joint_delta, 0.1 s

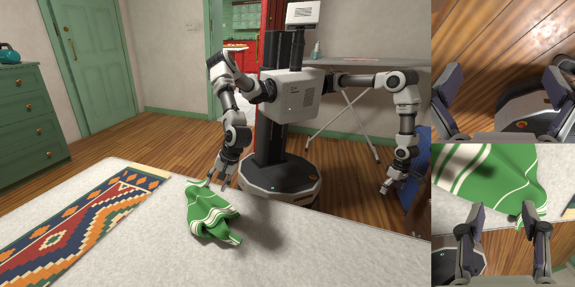R joints 138 45 85 -62 -65 37, 477 -620 628, -24 -28 -93, -47 -81 36, 48. L joints 107 0 89 0 -17 0, 563 248 407, 0 0 -100, 0 -100 0, 96. Torso joints 326. Camera 1101 -828 1122, -85 29 -45, 33 94 -3

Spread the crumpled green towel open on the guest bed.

R452460413606563345500 L500500500502500498500
